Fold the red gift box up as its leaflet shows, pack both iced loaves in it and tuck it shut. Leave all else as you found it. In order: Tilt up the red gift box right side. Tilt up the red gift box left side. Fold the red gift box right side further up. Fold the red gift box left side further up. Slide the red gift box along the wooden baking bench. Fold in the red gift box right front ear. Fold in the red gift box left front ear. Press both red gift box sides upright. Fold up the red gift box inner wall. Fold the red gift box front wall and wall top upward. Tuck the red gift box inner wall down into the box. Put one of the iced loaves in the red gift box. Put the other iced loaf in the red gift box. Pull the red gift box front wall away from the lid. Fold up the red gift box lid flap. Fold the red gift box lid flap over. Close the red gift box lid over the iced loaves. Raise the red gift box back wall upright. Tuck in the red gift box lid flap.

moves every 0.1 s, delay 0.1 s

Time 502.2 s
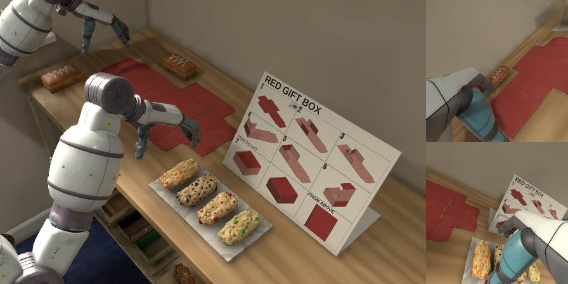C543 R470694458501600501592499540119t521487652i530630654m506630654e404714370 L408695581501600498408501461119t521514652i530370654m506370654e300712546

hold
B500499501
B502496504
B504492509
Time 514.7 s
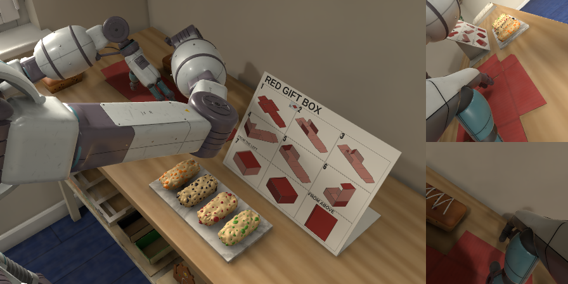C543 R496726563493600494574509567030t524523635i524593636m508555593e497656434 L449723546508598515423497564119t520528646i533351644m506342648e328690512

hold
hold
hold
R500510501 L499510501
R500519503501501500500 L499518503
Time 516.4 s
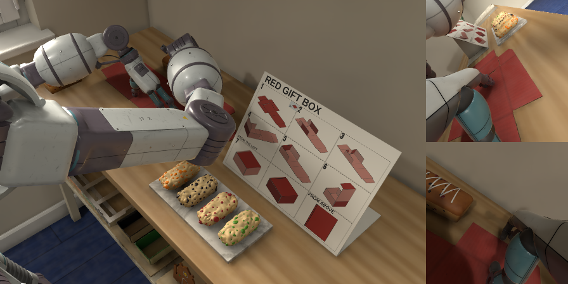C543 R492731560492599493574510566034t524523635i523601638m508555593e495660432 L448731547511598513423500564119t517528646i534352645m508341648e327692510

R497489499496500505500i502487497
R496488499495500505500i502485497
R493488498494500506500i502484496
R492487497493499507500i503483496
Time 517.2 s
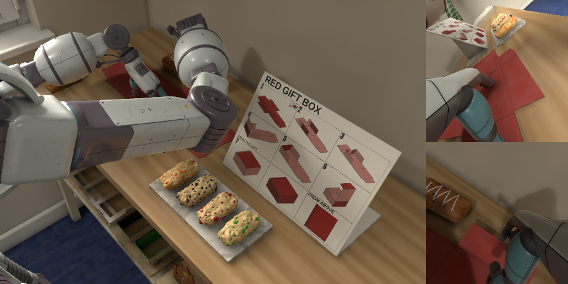C543 R490720557477595480571530563032t524523635i524597635m508555593e496653436 L448730546511599513424500565119t519526647i536354646m510342649e327692510

R486489493497499503500i502484497 L501500502
R487486492500499499500i501492501 L504491504
R479485483505499494500i499506504e516501479 L515487516i496493496m494499498
R465491470509499491500i498512504e518508469 L528487526i493493495m491496496
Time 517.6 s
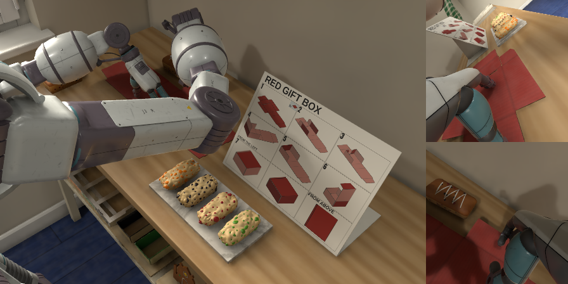C543 R485715554476595479571532563023t524523635i526580632m508555593e498653435 L449728548510599514424498564119t519517651i535359649m512346651e328692511

R455503458509500489500i498512503e514516465 L535492529i497493496m494496497
R452507456509500489500e508520469 L535496527i501498499m498497499
R445510458510499489500t505490504e502521475 L527490520i503500500m497495498
R449510458509500489500e499519480 L510497509
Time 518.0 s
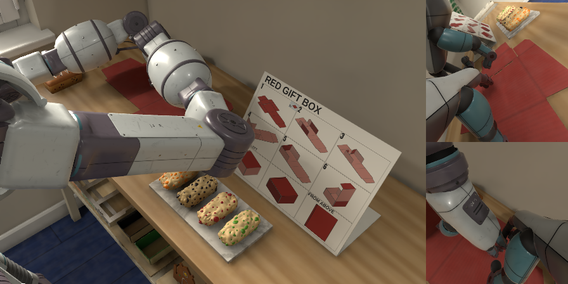C543 R470712539493600495574509566037t523525635i522609637m508555593e505657422 L462725558509598515426497567119t519515651i531349644m514343649e343686516

R444519455507499491500t500499500i503474499e494523484 Lm489499500
R444523456505499493500i504459499e490525488 Lm488500501
R449532461502498496500i505442500e487526490 Lm488501502
R456540468500498498500i507423503e485526492 Lm488502502
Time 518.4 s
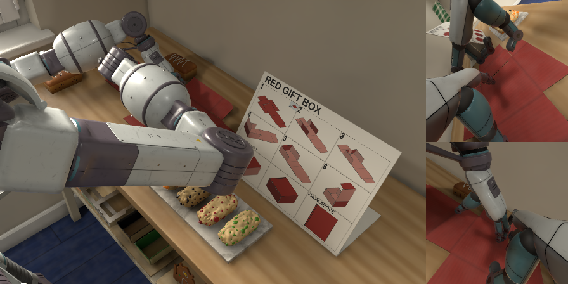C543 R456716526505600506576492565064t524523635i520659624m508555593e505664414 L461725557516597520433496574119t519515651i538351644m526340645e342686516

R466533477i508406506 Lm488502503
R479521489i507436500 L511493504i496498499m489497498
R499503499500498499500t499501500i499501502 Li499499500m491499500
Rt500501500i497515506
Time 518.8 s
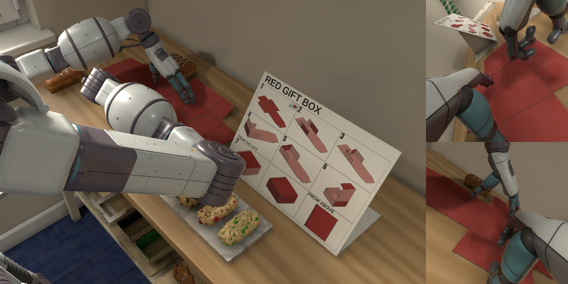C543 R446725519506600506575491566022t524523635i527576629m508555593e500671412 L463724561511598517426497567119t519515651i533351644m511342648e346684517

Ri497514506 L499502499
Ri499508502
Rt500499500
R500502500 L500503499
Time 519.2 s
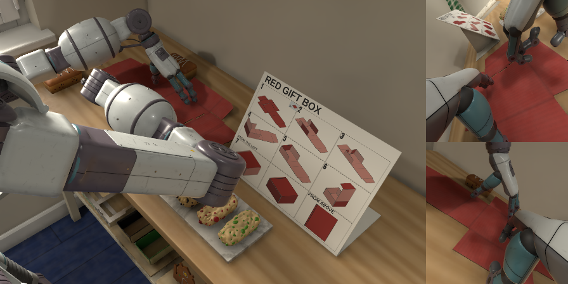C543 R446726519507600506574491567029t524524635i524592636m508555593e501671412 L463725560509598515424497565119t519515651i532350644m506342648e346684517

R500503500 L499503499
L499503499
hold
hold
R497510497500502500500 L500510496500501500500
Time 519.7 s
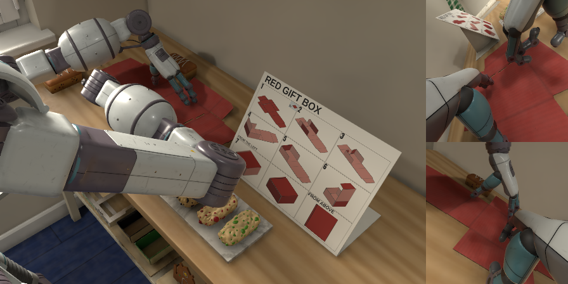C543 R446726519507600506574491567031t524523635i524593636m508555593e501671412 L463725560508599515424497564119t519515651i532350644m505342648e346684517

R495519494499503500500 L500519493500502500500
R496521494 L499522494500502500500
R500513499 L500516499
R504507503 L500514500m501502501
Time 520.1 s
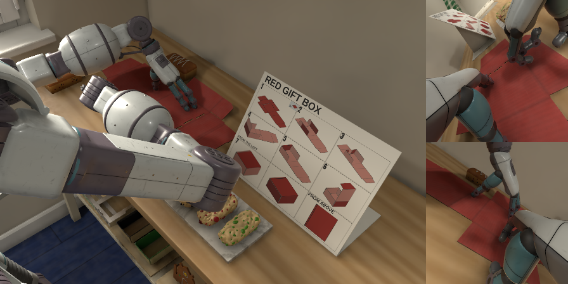C543 R444732517507600505576492565031t524523635i524593636m508555593e498674411 L463730558509598515425497566119t519516651i532350644m505341648e346686516

R506505505e502498501 Li501497498m502503501
R509504507e504497502 Li502495497m504504502
R510503508 Li503494496m506505502
R509502507 Li504494496m507505503
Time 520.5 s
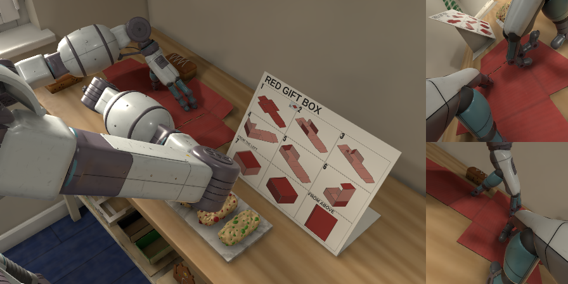C543 R446733518506600505576492565030t524523634i524593636m508555593e498674411 L463730558510598515424497565119t517517650i532349643m504341647e346686515

R509500507t501501500 Li501498499m508506503
R509498507502500498500
R509496507
R508494507503501496500t501504498
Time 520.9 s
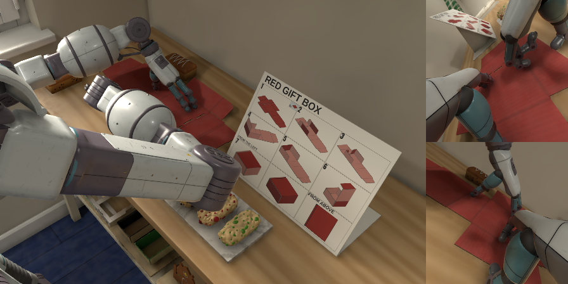C543 R446732519506600505575492565034t524520636i524593636m508555593e499673412 L463730558510598516424498565119t517518650i534345641m506342648e345687515

R508491507504501495500t500506498
R507489507505500495500t500507497
R509488508505500495500
R509487508505501493500t500508496e503492505
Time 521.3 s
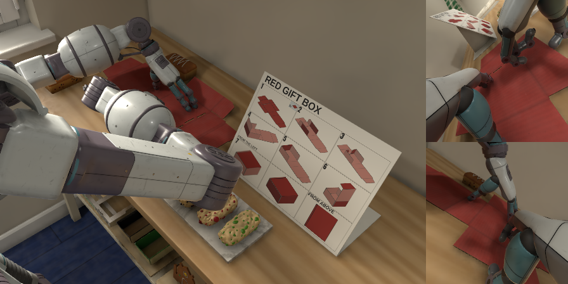C543 R448729520511599510575485565034t524520637i524593636m508555593e499673412 L463730558511598516424498565119t515518650i534345641m506341647e345687515

R507487507506500493500t500502498
R504487505506500493500t500498500
R506487505506500493500t500497501
R507488507506500493500
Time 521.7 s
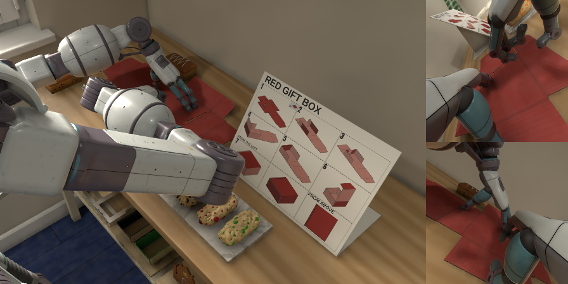C543 R451724523520596518573473563028t524525633i524593636m508555593e500671413 L464730558511598515424498565119t515518650i534345641m507341647e346686515

R507491507504500494500 L498511500
R496495498501500499500e500498503 L497501500
R485500489497500504500e499502500 L493491502
R483507486493500508500 L480488511i498506504m496501501
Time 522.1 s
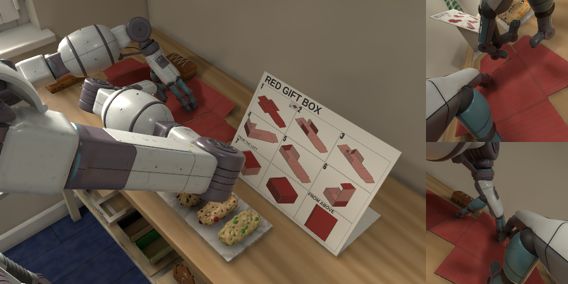C543 R452720524527594523571465561030t524524634i524593636m508555593e501669414 L463730558510598515424498565119t515517650i534345641m509342648e345686515

R487511489490500511500 L466489520m491497499
R490516492489500512500 L456495524m494496498
R491517493490500512500 L454499524m500499499
R495512496493500508500 L454500524m502500500
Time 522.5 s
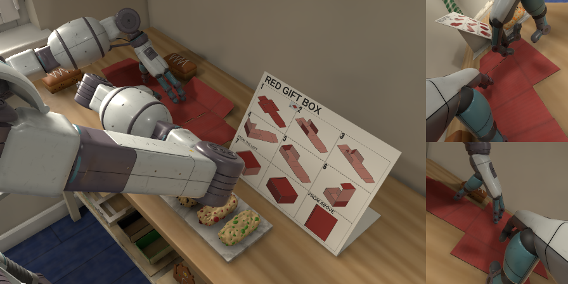C543 R446724519514598511575482564030t524524634i524593636m508555593e500672412 L451726565509598515425497566119t519515651i532351644m504342648e337684518

R499505498 L458499523
L473501514
L490502505
hold
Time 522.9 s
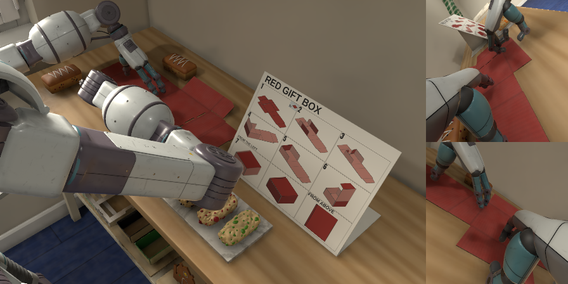C543 R445726518507600505576491565030t524524634i524593636m508555593e499673412 L435725574510598515425497566119t519515651i532351645m506342648e325682520

hold
hold
L499502500
L498502500
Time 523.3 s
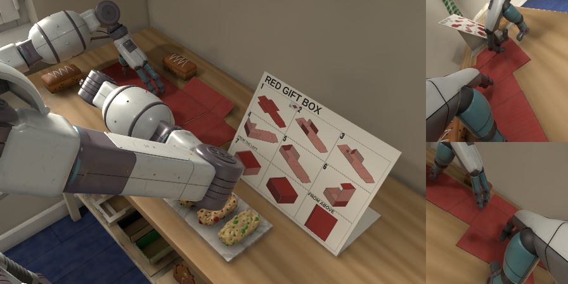C543 R445726518507600506576491565030t524524634i524593636m508555593e499673412 L435725574509598515425497566119t519515651i532351645m506342648e326682520

hold
hold
hold
R500509500500499500500e501500499 L521503489
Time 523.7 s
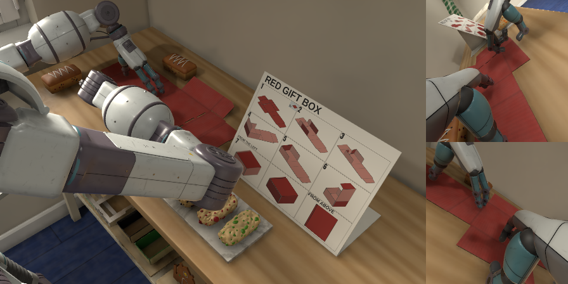C543 R445727517507600505576491565030t524524634i524593636m508555593e499673412 L434725574509598515425497566119t519515651i532351645m506342648e325682520

R500517500e500501497 L541505478
R502519500500499500500 L554506472500499500500
R503514500 L553505475
R501509501 L545508477500499500500
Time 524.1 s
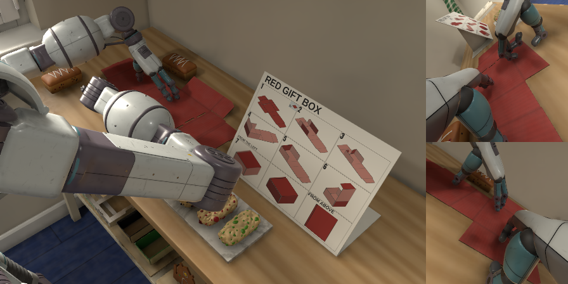C543 R445732518507600505575491566030t524524634i524593636m508555593e499674411 L451727566509598515424497565119t519515651i532351645m506342648e335684518

R500506501 L534512481
Rt500499501 L519514489
L507516497
Rt500499502 L500514500i500499499
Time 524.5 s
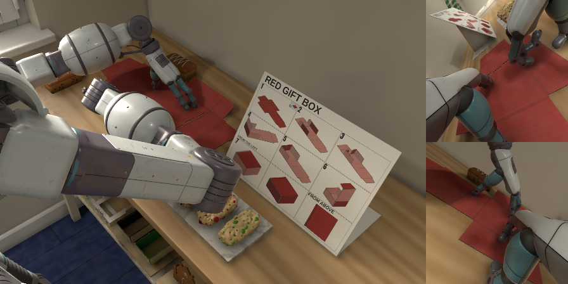C543 R445733518507600506575491566030t524524633i524593636m508555593e499674410 L463730559509598515424497565119t519517651i532351645m506341648e346685516

Li500496497
Ri500500501 Li501493496m500502501
Rt501497502 Lm502502501
R502505502t501496502 Li502493496m502503502
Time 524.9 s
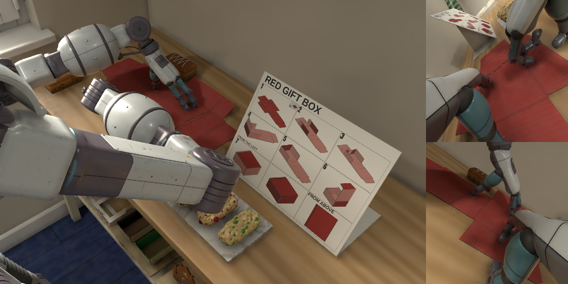C543 R445733518506600506575492566029t523525634i524594636m508555593e498674410 L463730559510598515424498565119t518518650i532349644m505342648e346686515

R504505504i499500501 Li502494496m503503502
R506505506501500498500t501496502i499500501
R508505507
R510505508501500498500t501498502
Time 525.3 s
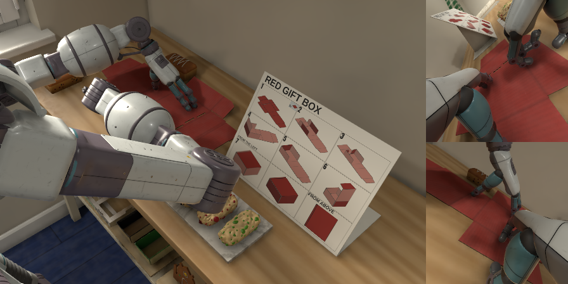C543 R445733518507600506574491566031t523522634i524593637m508555593e499674411 L463730559510598515423498564119t517518650i534342639m505342648e346686515

R511505508t501499502
R509505507t501499502i500500499
Rt501500502
R507506505 L501512502499501502500
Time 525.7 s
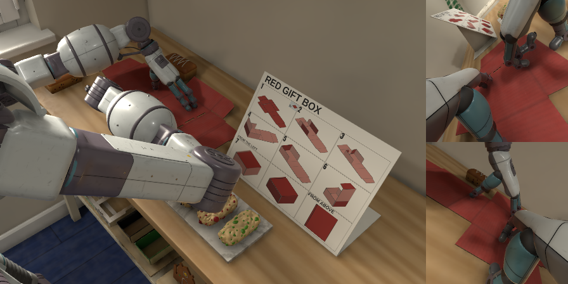C543 R447732520507600506574491566033t524520635i524593637m508555593e499674411 L463730559510598515423498564119t517518650i534342639m505342648e345686515

Rt501502501
hold
Rt501503500
R506505505t501504500
R507504505
R507502506502500498500t500505499
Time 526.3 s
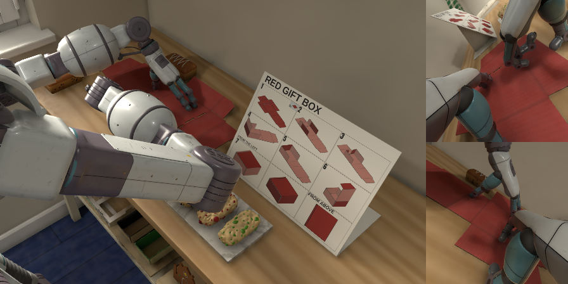C543 R447732520507600506574491566033t524520636i524593636m508555593e499673411 L463730559510598515423498564119t517518650i534342639m506342648e346686515

R506500505
R505498504502501498500t500506498e502496502
R505496504502501498500t500507497
R505494505502500498500
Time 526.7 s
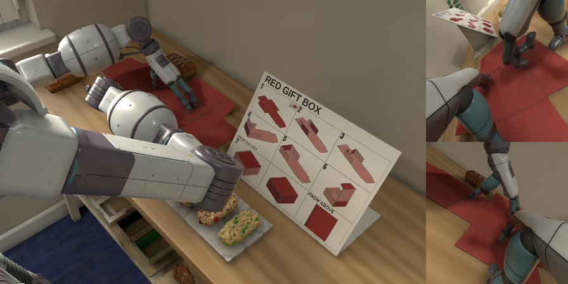C543 R448731521509599508574488566033t524520637i524593636m508555593e500673411 L464730559510598515423498564119t516518650i534342639m504342648e346686515

R505494505502500498500 L498512500
R506493506503500497500t501507496
R506492506503500496500
R506491506504500495500t501504498
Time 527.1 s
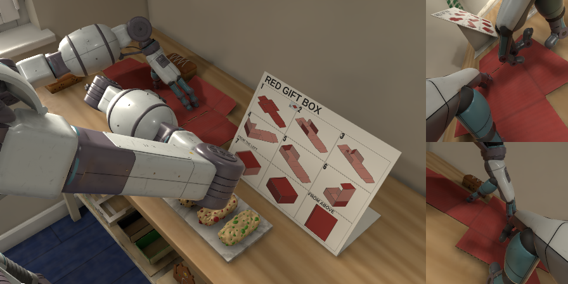C543 R450728521512599511574484566030t524523635i524593636m508555593e500672411 L464730559510598515423498564119t515518650i534342639m504341647e346686515

R503491505505500493500t500497501
R504489505506500493500t499496502
R504488505506500493500e502496504
R504493504t500498501e502496503
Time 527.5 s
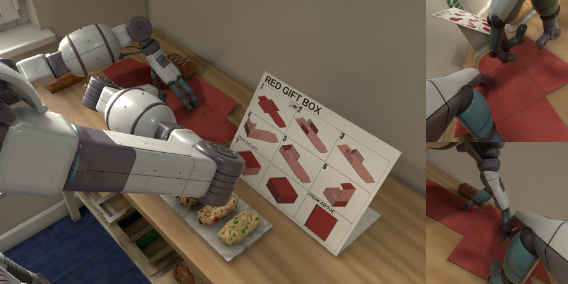C543 R452724524520596518572473564028t524525634i524593636m508555593e501671412 L464730559510598515423498564119t515518650i534342639m504341647e346686515

R502498503502500498500e501498502
Rt500499500
hold
hold
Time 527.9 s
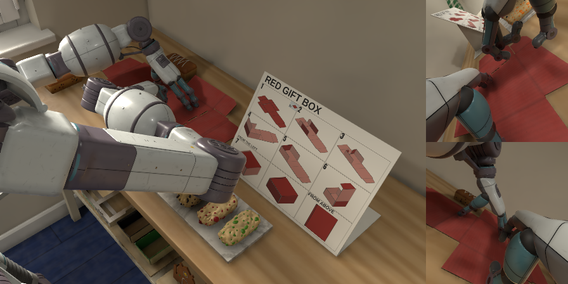C543 R453721525524594522570467563030t524523635i524593636m508555593e501669413 L464730559510598515423498564119t515518650i534342639m504341647e346686515

hold
hold
R501502501
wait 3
R493503498497500503500 L497501499
R486505494494499506500 L497493500
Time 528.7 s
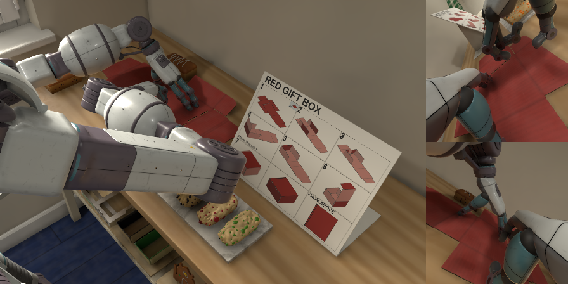C543 R453722525524594522570467563030t524523635i524593636m508555593e501670413 L464730559510598515423498564119t515518650i534342639m504341647e346686515

R482506492493498508500 L500493504499499501500i498508506m501501501
R484507492494498507500 L502498508
R490516494495499506500e497503499 L501510505500498501500
R498525498496500504500 L500516501
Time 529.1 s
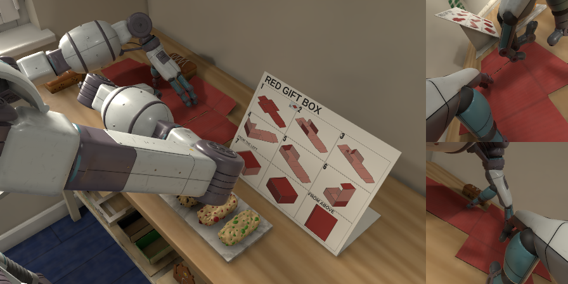C543 R446724522515598514572479567030t524523635i524593636m508555593e500672413 L464728561509599515423497563119t519515651i533349643m507343649e347685517

R502523501 L500515500500500500500
R502517502 L499515500i500501501m499501500
R504509504501500500500 L498515500i500504503m499502500
R507505507 Li500505503m499503500
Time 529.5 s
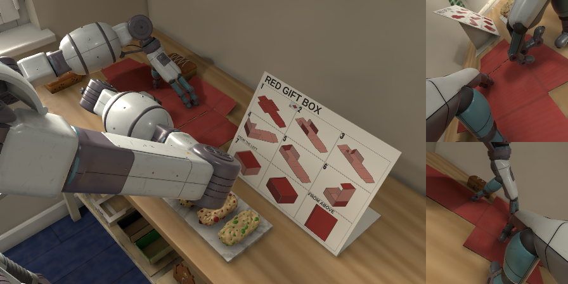C543 R446731521512599511572484567030t524523635i524593636m508555593e498673412 L464730561509598515422497563119t519516651i532350644m506341648e347685516

R509503508 L499515500i500504502
R509502508500500499500 L498515500i501503502m500503502
R508500508502500497500 L497515500i503501501m502503503
R508498507504500495500e502496503 L496515500
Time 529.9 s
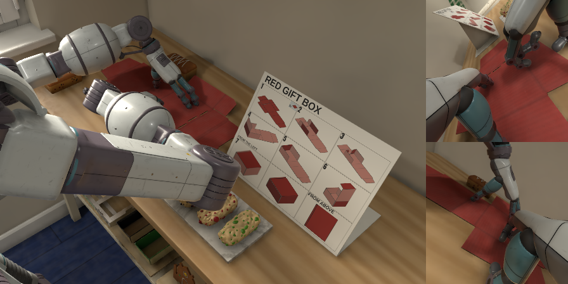C543 R447732523512599511572484567033t524521635i524593636m508555593e498673412 L464730561509598515422498563119t516518650i530352645m504342647e347685516

R508496507505501494500t501504499 L496515499
R508494507506501494500 L496515499i504497498m504501500
R507492507506500494500t500507497 Li506494496m507502501
R508490508506500494500 L497514499i508494496m509503501
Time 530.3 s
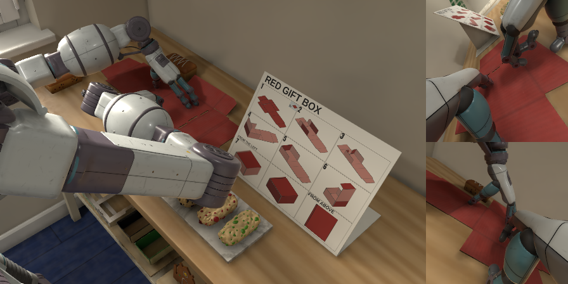C543 R448730524518597517571475566035t524518637i524593636m508555593e499673413 L463731561510598516421498562119t513517650i530351645m503341648e346686515

R508489508505501495500t500508496 Li510494496m509505503
R509489509504501495500t501508496 Li508494496m508507504
R508490508504500496500t501503498 Li504494495m505510505
R505490505504500496500t500498501e503494504
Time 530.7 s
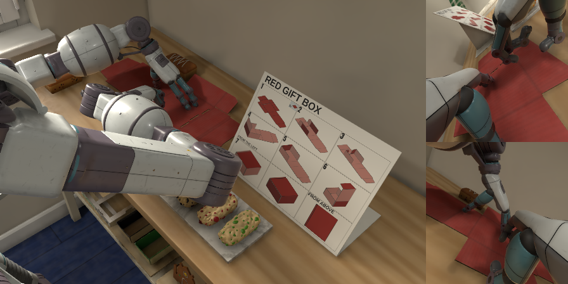C543 R451725526525594523569466564028t524526633i524593636m508555593e499672413 L463731561510598515422498562119t511517649i538347642m509340647e345686515

R505489505504500496500t500496501 Li491507504m495504502
R507489507503500496500t500497501 Li493505503m493506503
R508492509 Li492502501m492508503
R507492508500500500500 Li494497497m494509504
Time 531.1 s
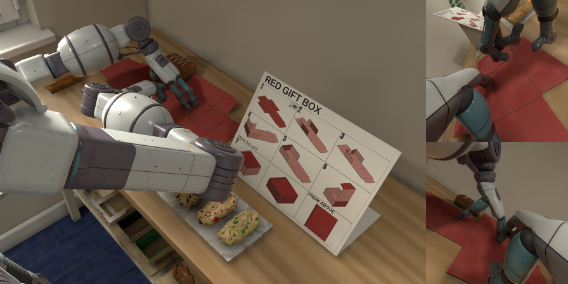C543 R453721528530591528567459562030t524524634i524593636m508555593e500670414 L463731560511598515422499563119t510518649i533349644m505341647e345686515

R497494499498500503500 Li495494496m498509505
R487498488495500506500e500501498 Li499493496m502510506
R484506485492500508500e499503498 Li506500501m506501501
R487512489490500510500e498504498 Li506505504m509502501
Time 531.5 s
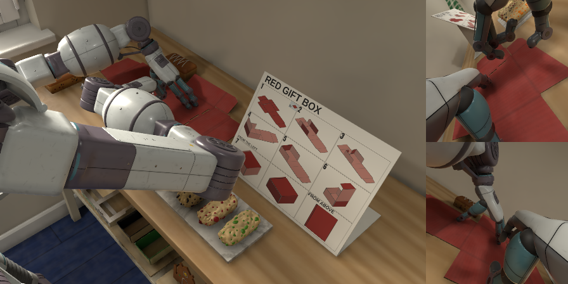C543 R452718527527593526568463563030t524523634i524593636m508555593e501669414 L463731560511598515424499564119t511519649i527346641m502341648e345686516

R490517492489500512500e497506497 Li503506504m511503501
R492517494489500512500e498505497 Li500505503m511506502
R496511496493500507500 Lm510508503
R499504500497500503500 Li498500500m506510505
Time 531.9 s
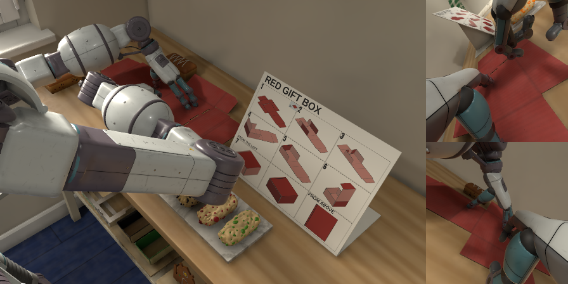C543 R446724522512599512572483567030t524523634i524593636m508555593e500671413 L463731560510598515422499563119t511518649i533349644m508340647e345686515

hold
hold
R501500499504499495500 L497498500i500501500m494502501
R502499497508498491500 L498482501500499503500i500499499m490504502
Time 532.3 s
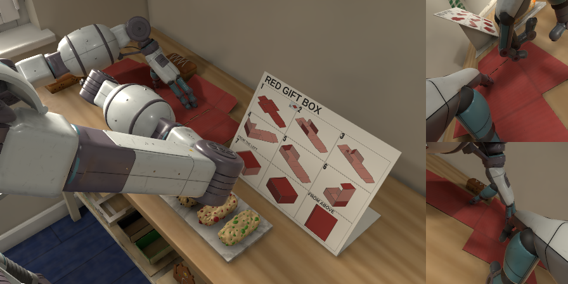C543 R446725521510599509573487568030t524523634i524593636m508555593e500671413 L463731560511598515422499563119t511519649i532349644m510340647e346686515

R501498495511498489500 L507471504502494504500i501496497m489504502
R501498495511498489500 L517467507503489506500i501495497m496501501
R501509494509498490500e499503495 L523479506503486508500i500496498m503499499
R501517495508499492500e498505495 L526488508503484508500i500498499m505498499
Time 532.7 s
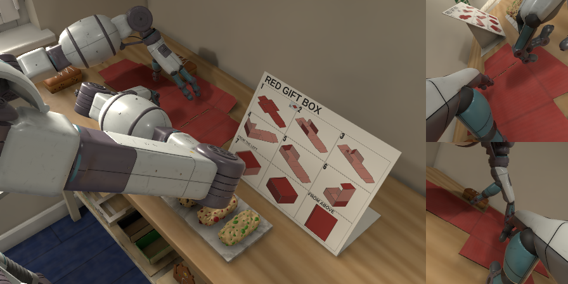C543 R447723521523595523567468566030t524523634i524593636m508555593e501672411 L466720562504598517418494557119t519515651i532351645m500345649e348683519

R501514498505499495500 L527492509504483507500i500501500m504498499
R500507500 L525494510504484507500i500501501
L519506507503488506500
L512518503502492504500
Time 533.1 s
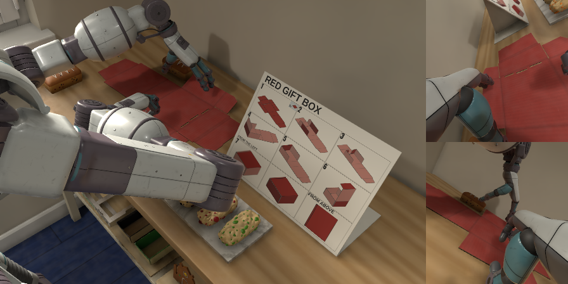C543 R448727520530590530563457564030t524523634i524593636m508555593e500673410 L476715566489597521408482535119t519515651i532351644m505342648e361677520

L505522501502496501500
L502517500
L499515500
L499515500m501500500
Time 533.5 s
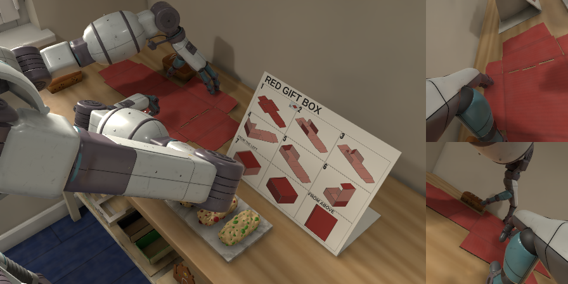C543 R448727520530590530563457565030t524523634i524593636m508555593e500673410 L479721567484596522406478528119t519515651i532350644m506342648e365678519

L499511499
hold
Lm502501500
hold
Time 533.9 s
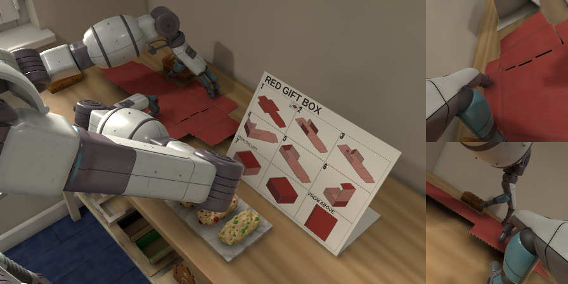C543 R448728520530591530563457565030t524523634i524593636m508555593e500673410 L479725567485596522406479528119t519515651i532350644m506342648e364679518

Lm501502501
Lm500502501
L500502500m499502502
R500501499 L501502500m498501502
